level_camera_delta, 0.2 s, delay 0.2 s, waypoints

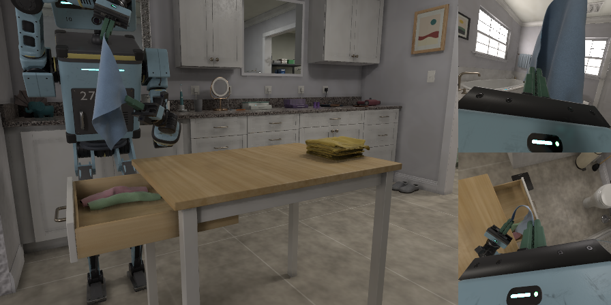R -405 -198 1061, -14 84 -52, -90 -33 -29, 2. L -342 9 1049, -49 -45 -75, -84 1 54, 2. Base. Camera 1017, 0 18 98, 100 1 0

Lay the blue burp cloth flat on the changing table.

R498505498497487496499 L512497506505503495498 B500500500
